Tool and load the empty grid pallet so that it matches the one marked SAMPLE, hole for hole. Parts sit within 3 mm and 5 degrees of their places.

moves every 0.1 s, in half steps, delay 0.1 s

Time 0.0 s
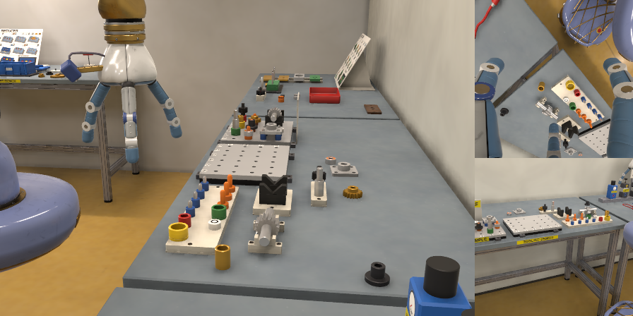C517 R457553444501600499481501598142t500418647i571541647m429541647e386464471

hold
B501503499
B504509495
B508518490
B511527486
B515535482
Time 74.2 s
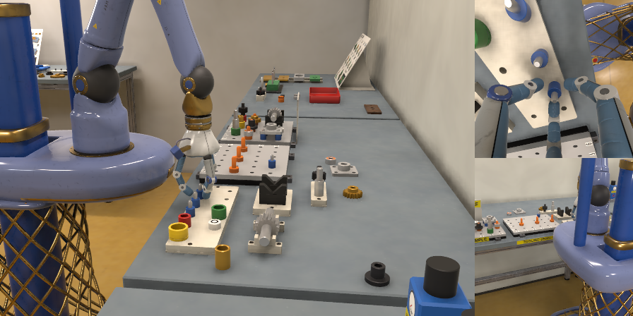C517 R477608528501600500447501585034t500475647i522512646m478513646e444472544

hold
Rt500504500i497499500m503498500
Rt500505500
Rt500505500i497498500m504498500
Rt500505500i497498500m504498500
Rt500505500i497498500m504498500
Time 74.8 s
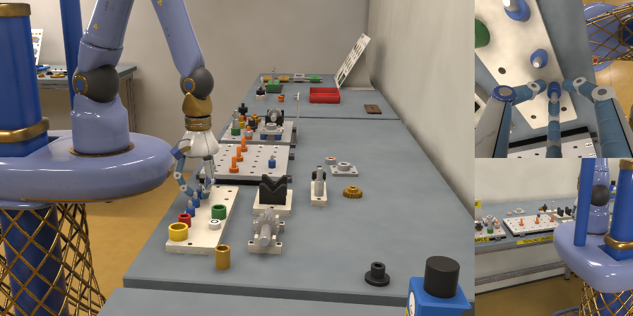C517 R477608528501600499447501585026t500480647i519511646m482511646e444472544

Rt500505500i497498500m504498500
Rt500505500i497498500m504497500
Rt500503500i497498500m504497500
Rt500499500i496498500m500499500
Rt500504498i497499499m503498498
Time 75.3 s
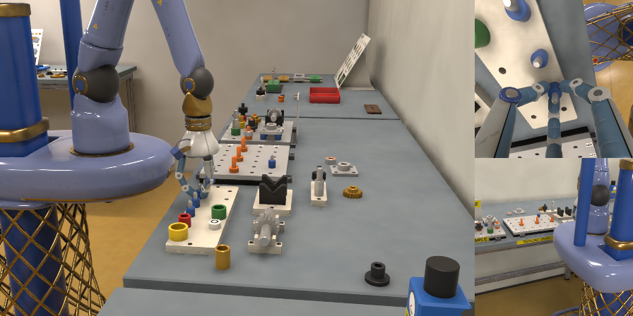C517 R477608528501600499447501585017t500485647i516509647m486509647e444472544

Rt500510495i490495495m511494494
Rt500514493i487493492m515492491
Rt500512494
hold
Rt500511495m513492493
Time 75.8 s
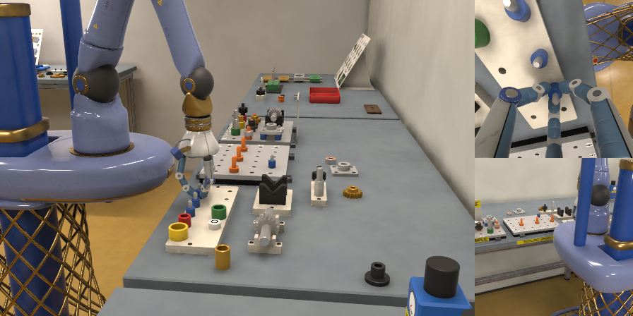C517 R477608528501600499447501585015t500486646i514508646m487508646e444472544

Ri487493493
hold
R500498500
R500494500
R498488499
R498486499
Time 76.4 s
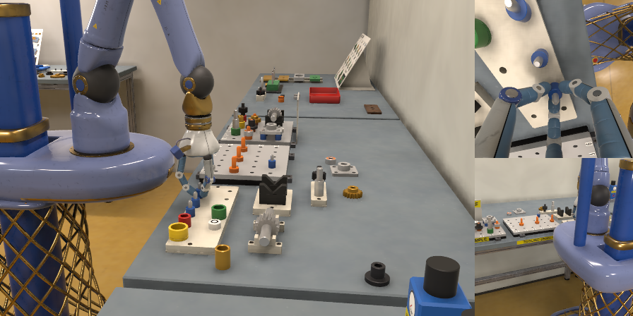C517 R477607528501600499447501585015t500487646i514508646m487508646e444472544

R500488500
R500490500
R500488500
R500488500
R500492500
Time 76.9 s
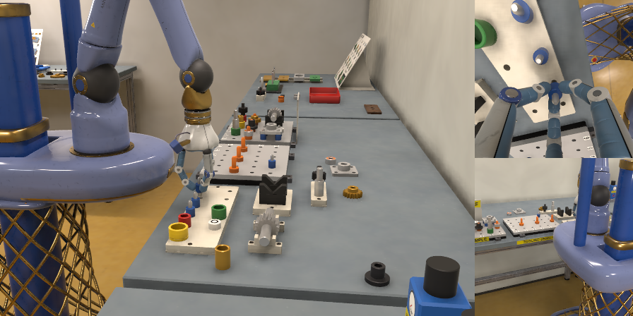C517 R477604528501600499447501585014t500487646i514508646m487508646e441470546

hold
hold
R500498500
R500490500
R500482500
R500472500
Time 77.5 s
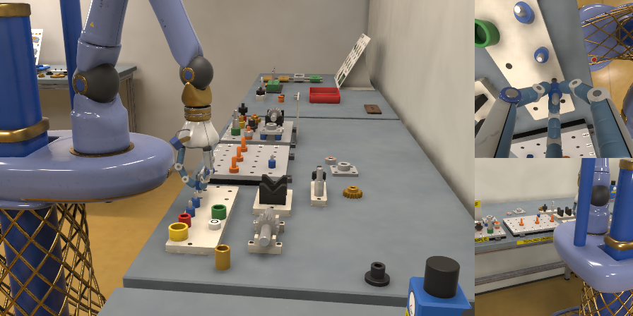C517 R477602528501600499447501585014t500487646i514508646m487508646e439469547

R503466500
R504460501500498500500
R506458505
R512466520502496501500
R520478536502492501500m513491492
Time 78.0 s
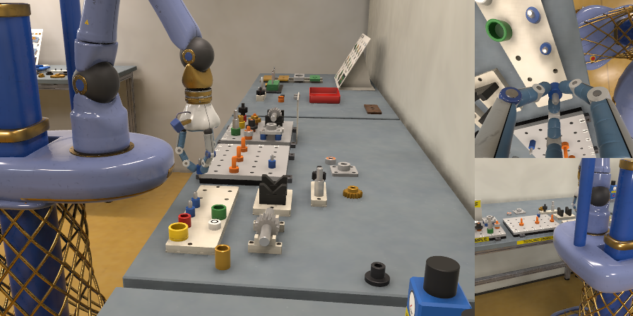C517 R478592529502600499446501584014t500487646i514508646m487508646e432467552

R528488542500492500500t500510495
R534496547500492500500
R536502551500492500500
R537502553500492500500
R539498554500494500500
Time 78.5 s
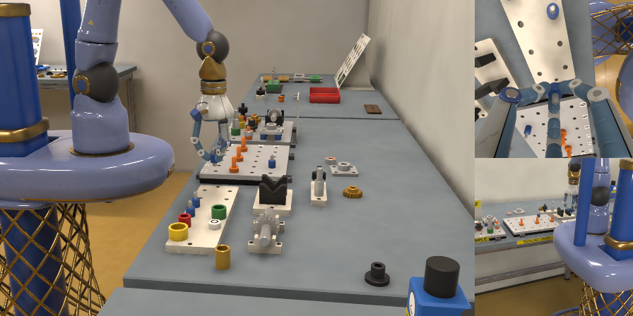C517 R486590541501600499440502580014t500487646i514508646m487508646e433466554

R541498555503492500500
R539500554503492500500
R538502555501492498500
R537500557501492498500i487492492m513492493
R537498557500492500500
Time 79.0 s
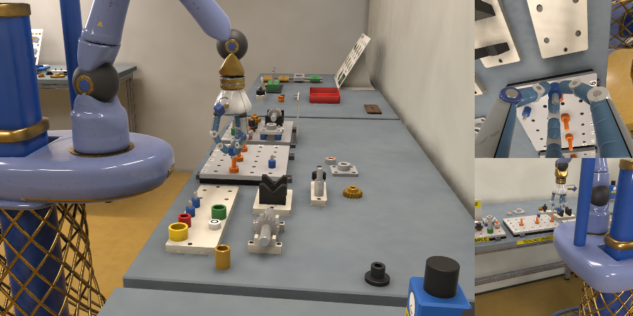C517 R497590556501600499434501575014t500487646i514508646m487508646e440468556

R536498554500492500500
R535498553501492498500
R531500550501494498500e525510517
R530502546501494498500e524510519
R525510540501494498500
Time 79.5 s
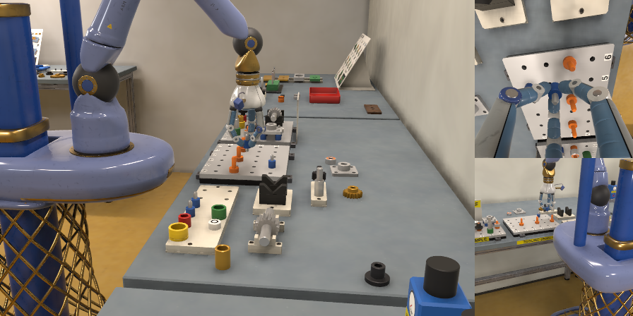C517 R506590571501600499429501571014t500487646i514508646m487508646e447471559

R519520531500494500500
R511528519
R502532507
R500528500501500498500
R500524497
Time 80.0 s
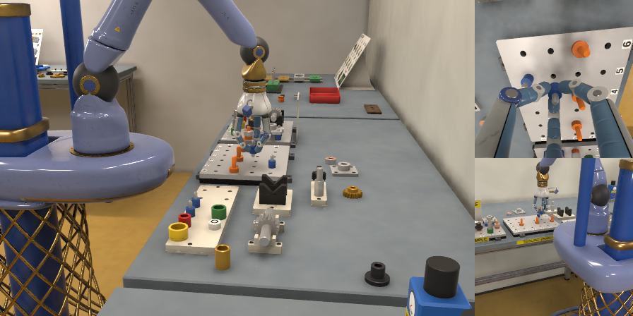C517 R509596576501600499427501568014t500487646i514508645m487508646e455475562

R500514497
hold
hold
R502502501
R503506500
R501506498
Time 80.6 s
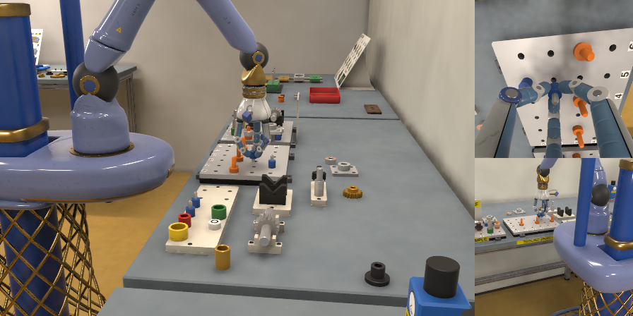C517 R509599576501600500427501568014t500487646i514508645m487508646e457476562

R500506497503500500500
R501506498
hold
R500502500
hold
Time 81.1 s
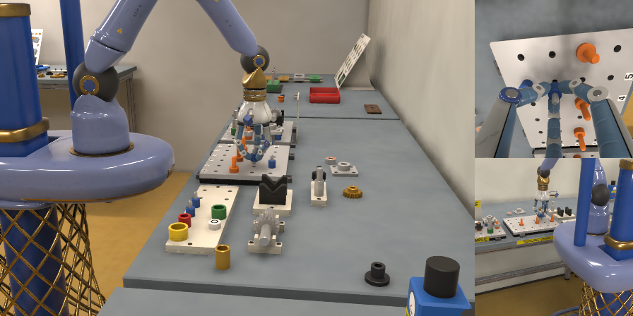C517 R510601576501600501427500568014t500487646i514508645m487508646e458477561

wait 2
R500500500
R502502501
R502504501
R500506500
R500508500
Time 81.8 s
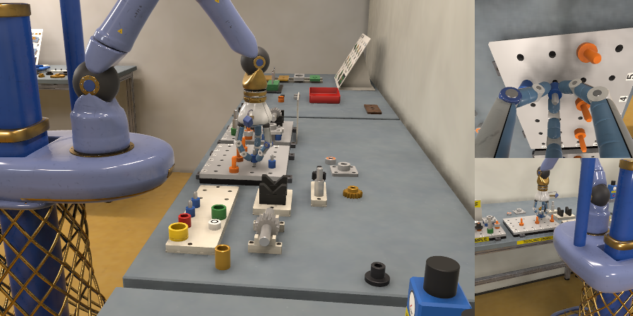C517 R510602576501600501427500568014t500487646i514508645m487508646e459477561

R500508500
R500508500
R498508499
R498508499
R500508500
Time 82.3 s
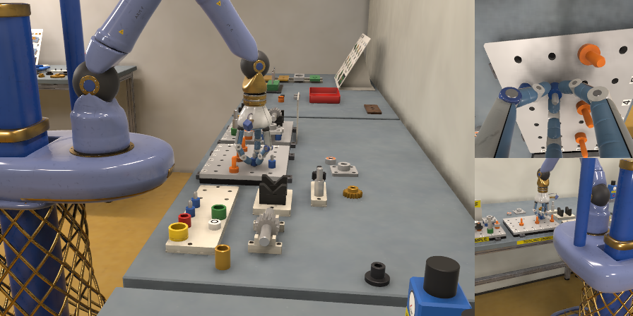C517 R510604576501600501427500568014t500487646i514508645m487508646e460478561

R500506500
R500504500
R500504500
Rt500512494i485492491m515491491
Rt500513493i483491490m517489490
Rt500515493i481490489m519488489
hold
R500500500
Rm519489488
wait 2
R500500500
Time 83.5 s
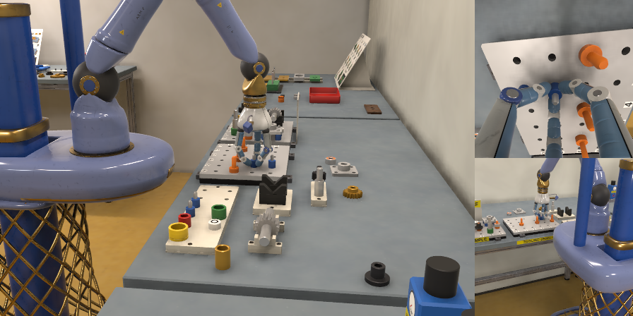C517 R510605576501600501427500568014t500487646i514508645m487508646e461479561

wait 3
Rt500510495i486493493m513492493
Rt500503498i496498498m504497498
Rt500499500i501500500m499500500
Rt500499500i501501500m499501500
Rt500498500i501501500m499501500
Rt500498500i502501500m498501500
Rt500492500i506503500m495503500
Ri506504500m494503500
Ri504503501m496502500
Ri500501501
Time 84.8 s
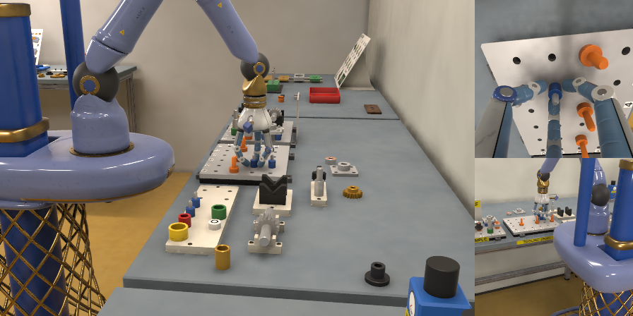C517 R510605576501600501427500568028t500479647i520511646m482511646e461479561

hold
hold
R500490497i499499500
R500482497
R498474499
R498466499
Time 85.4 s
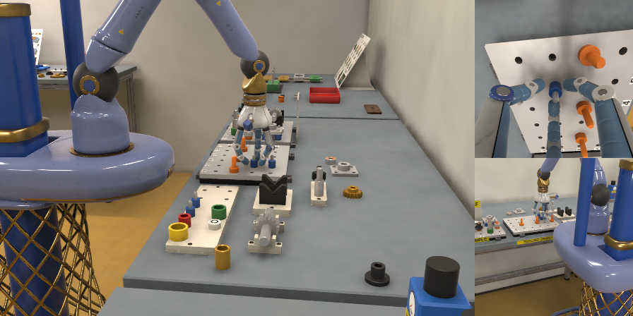C517 R510603576501600501427500568031t500477647i520512647m480512646e460478561

R500458497
R498458493500502500500t500498500i502501500m499501500
R489468479500504500500
R479482463500504500500
R473492453500506500500m499500500
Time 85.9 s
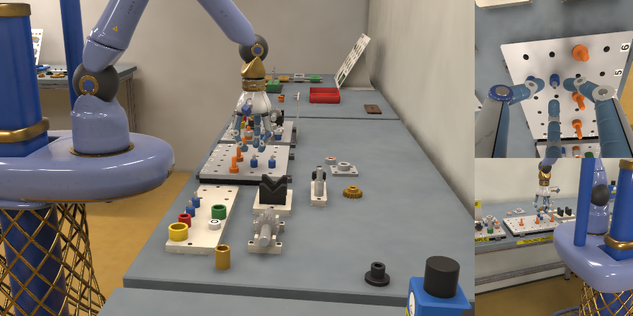C517 R509594573502600501428501569033t500476647i521512647m479512646e452473560

R471500449500506503500
R471502446499506502500
R471500444500508500500
R466500443500508500500
R463500440499506502500
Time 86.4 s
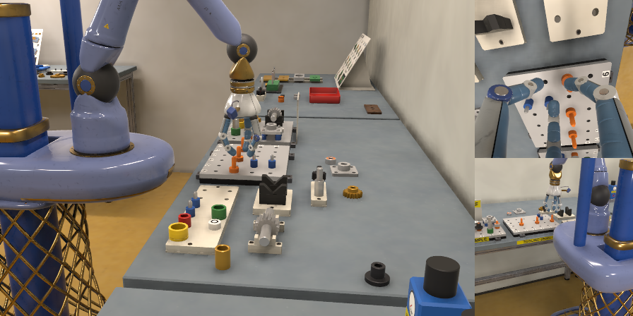C517 R501593560502600501432500573034t500475647i522513647m478512647e446470556

R465498441499506502500
R465498441499508502500
R465498441499508502500
R466498443499508502500
R468498444497508500500
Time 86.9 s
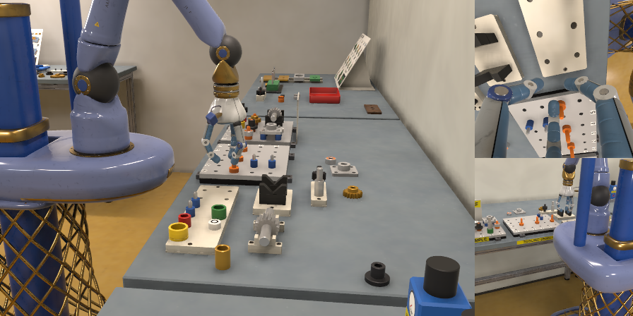C517 R491593543501600501437500578034t500475647i522513647m478512647e439468553

R466500443497506500500
R468502444500506500500
R469502445500508500500
R469502450499506502500
R469500455499506502500
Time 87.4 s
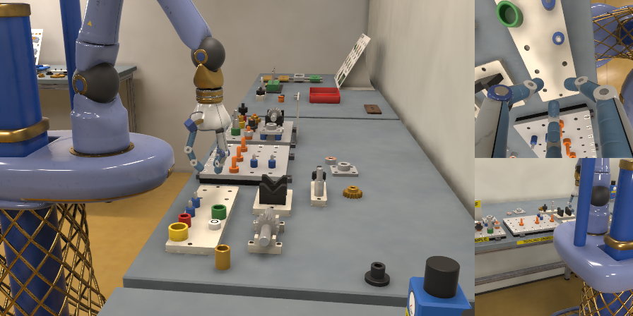C517 R483593528502600501443500582034t500475647i522513647m478512647e435468549

R471500456499506502500
R475502457499504502500
R480508464
R487514474498502499500
R493518489
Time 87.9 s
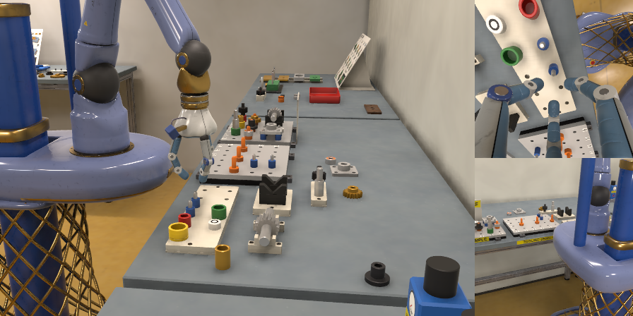C517 R476594517501600500446500584034t500475647i522513647m478512647e434468546

R497518498
R500512500
R500504500
hold
hold
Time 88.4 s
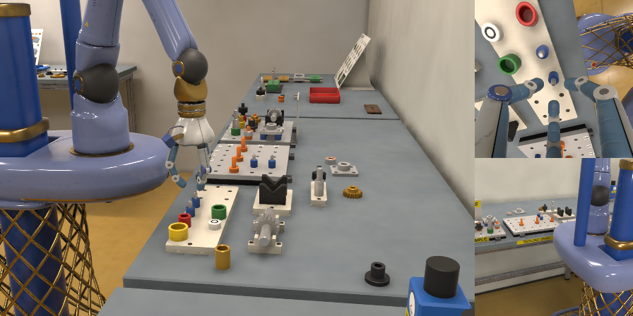C517 R475597515502600500447501585034t500475647i522513647m478512647e436469544

hold
R500504500
R501510498
R501512498
R500510500
R499508502
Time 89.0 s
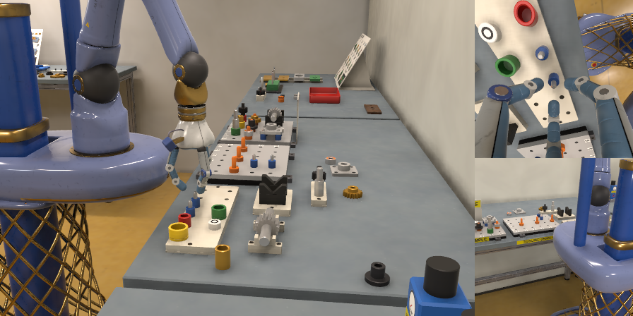C517 R475599515501600500447501585034t500475647i522513647m478512647e437469543

R499510502
R500512500
R500512500
R500510500
R500510500
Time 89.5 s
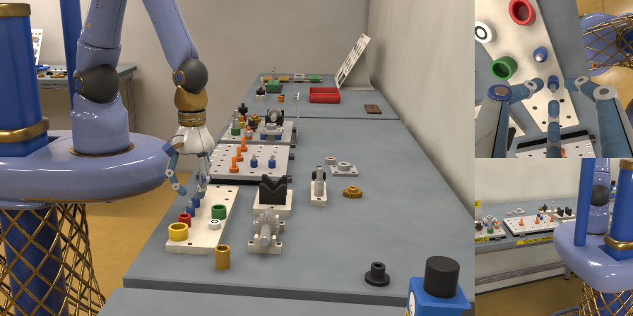C517 R475602515502600500447501585034t500475647i522513647m478512647e439471541

R501510498
R501512498
R501512498
R502510501
R502510501
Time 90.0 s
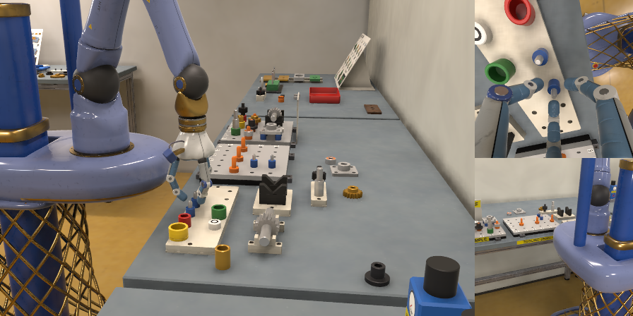C517 R475605515501600500447501585034t500475647i522513647m478512647e441472539

R500512500
R500510497
R500506500
R500502500
hold
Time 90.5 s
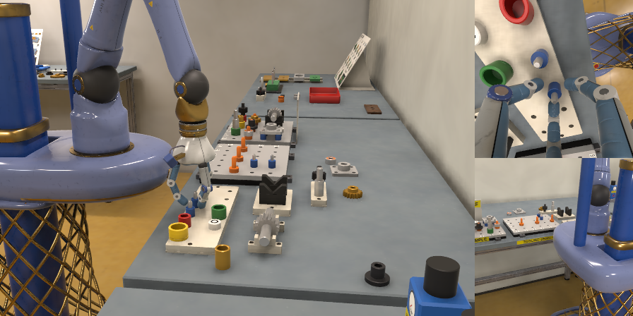C517 R475608515501600500447501585034t500475647i522513647m478512647e443473538

hold
Rt500502500i498499500m501499500
Rt500505500i495497500m504498500
Rt500505500
Rt500505500i495497500m504498500
Rt500505500i495497500m504498500
Rt500505500i495497500m504498500
